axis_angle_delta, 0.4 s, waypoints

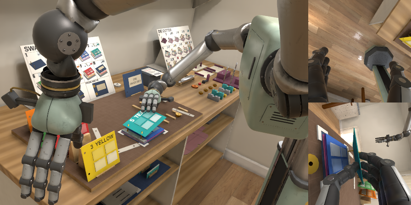R 421 -228 85, -4 100 -4, 11 4 99, 0, tips 0 -9 144, 23 7 146, 0 7 147, -23 6 146. L 494 402 269, 0 0 -100, 0 -100 0, 126, tips 0 76 145, 23 -74 147, 0 -74 147, -23 -74 147. Base. Camera 307 786 610, 9 -90 -43, -98 -16 14

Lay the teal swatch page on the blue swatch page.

right position: 0.0 0.0 -0.3; rotation: -1.00 0.06 0.00 5.2; thumb: 0.0 1.2 -0.6; index: 0.0 -0.8 -0.3; middle: 0.0 -0.9 -0.4; ring: 0.0 -0.7 -0.3
left position: 0.0 0.0 0.0
base: 0.0 0.0 0.0
